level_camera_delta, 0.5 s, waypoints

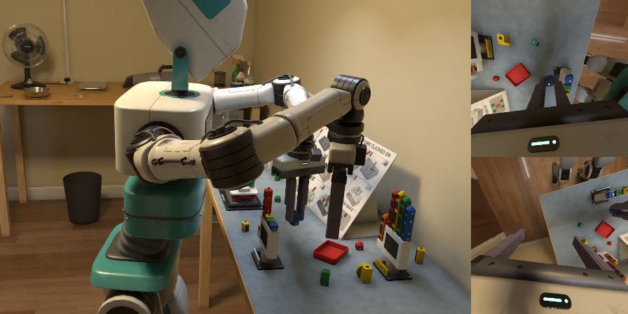R 223 436 929, 0 100 0, 23 0 97, 128. L 181 553 1176, 1 100 0, -90 1 -43, 20. Base. Camera 1553, 2 32 95, 100 -5 0

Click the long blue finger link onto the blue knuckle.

R500500500 L447469487501530501480 B500500500
